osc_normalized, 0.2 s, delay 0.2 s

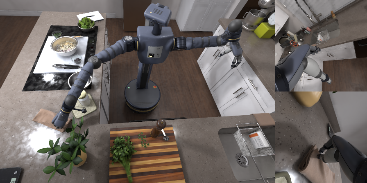R 671 -712 39, 3 -47 -88, 96 -24 16, 0, tips 15 38 126, 17 54 126, 6 45 62, -10 43 56, -22 42 51. L 380 440 345, 0 0 -100, -91 -42 0, 96, tips 15 12 123, 21 -106 124, 4 -106 125, -13 -107 122, -28 -104 102. Camera 984 -280 965, -52 11 -85, 9 99 7

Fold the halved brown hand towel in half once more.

[0.000, -0.001, -0.003, 0.000, 0.000, 0.000, 1.00, 0.000, 0.000, 0.000, 0.000, 0.000, 0.000, 0.000, 0.000, 0.000, 0.000, 0.000, 0.000, 0.000, 0.000, 0.000, 0.000, 0.000, 0.000, 0.000, 0.000, 0.000, -1.00, 0.000, 0.000, 0.000, 0.000, 0.000, 0.000, 0.000, 0.000, 0.000, 0.000, 0.000, 0.000, 0.000, 0.000, 0.000]
